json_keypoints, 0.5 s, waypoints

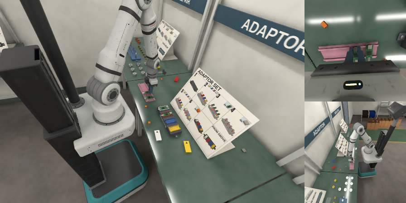R 402 146 835, 0 0 -100, -16 -99 0, 12. Base. Camera -18 -500 1480, 40 59 -70, 86 -51 7
{"arm": {"points": [402.1, 145.4, 954.8, 404.4, 161.5, 834.8, 399.3, 129.9, 834.7]}, "base": [0.0, 0.0, 0.000]}

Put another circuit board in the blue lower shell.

{"arm": {"points": [407.9, 50.4, 1001.0, 408.7, 63.7, 881.3, 405.3, 44.0, 880.8]}}
